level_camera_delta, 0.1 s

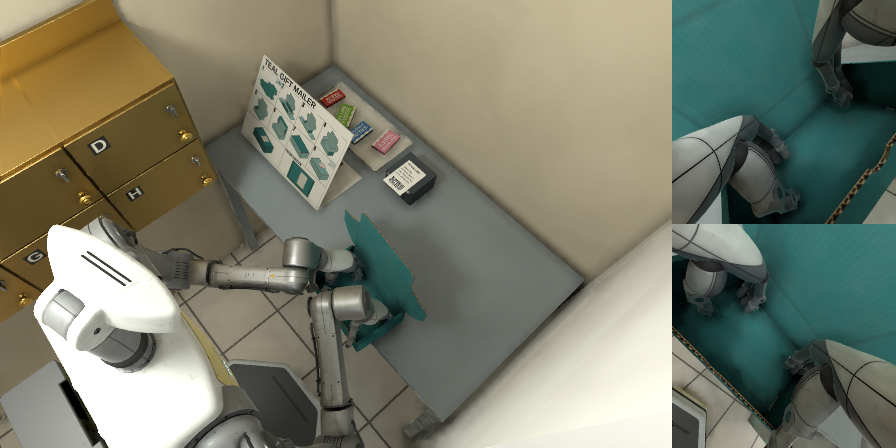R 49 1290 351, -17 91 -37, 72 38 58, 104, tips 9 -10 133, 25 111 135, 8 113 135, -6 116 130. L 0 1327 511, 5 100 -7, -95 3 -31, 44, tips 14 -21 134, 24 -80 136, 6 -82 136, -11 -81 131. Base. Camera 2146, -2 89 46, 100 2 0

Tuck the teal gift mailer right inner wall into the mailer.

R512487500491495509481t500519504i499491502m499494501r495496501 L495515502499499503503t499503500i500500500m498501502r500500500 B500500500
